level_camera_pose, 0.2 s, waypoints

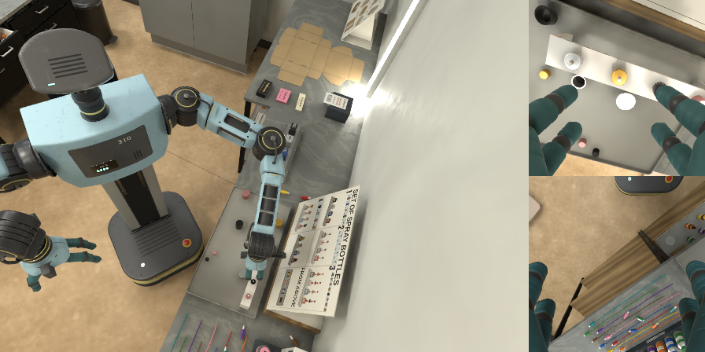R -370 800 188, 0 100 0, 85 0 52, 112, tips 19 -66 131, 19 66 131, -19 66 131, -19 -66 131. L 99 1077 278, 0 100 1, 1 1 -100, 64, tips 19 40 132, 19 -40 131, -19 -40 131, -19 40 131. Base. Camera 1198, 11 86 50, 99 -13 0
R408700297500600500585500552112t500500500i500500500m500500500r500500500 L525769319500600501501501400064t500500500i500500500m500500500r500500500 B500500500

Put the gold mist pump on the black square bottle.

L525771319500600500503500400065
